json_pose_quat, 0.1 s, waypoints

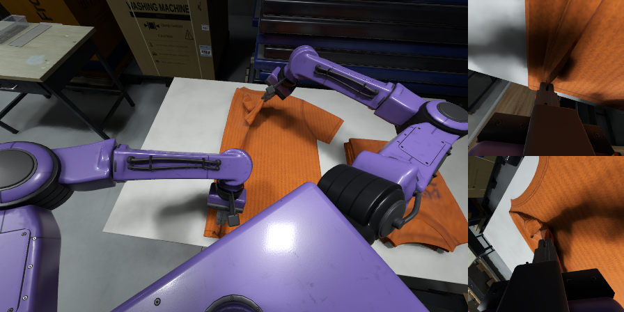R 510 -434 99, 45 13 -88, -80 -38 -47, 3. L 207 -52 46, -24 37 -90, -63 -77 -15, 3. Base. Head -32 60. Camera 107 -35 585, 42 -26 -87, -52 -85 0
{"right": {"position": [0.510, -0.434, 0.099], "rotation": [0.184, -0.815, 0.526, -0.159], "gripper": 0.003}, "left": {"position": [0.207, -0.052, 0.046], "rotation": [0.140, -0.923, 0.312, 0.175], "gripper": 0.003}, "base": [0.000, 0.000, 0.000], "head": [-0.550, 1.049]}

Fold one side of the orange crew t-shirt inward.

{"right": {"position": [0.493, -0.455, 0.053], "rotation": [0.225, -0.802, 0.537, -0.131]}, "left": {"position": [0.202, -0.059, 0.032], "rotation": [0.141, -0.923, 0.312, 0.175], "gripper": 0.000}, "base": [0.001, 0.000, 0.000], "head": [-0.542, 1.046]}
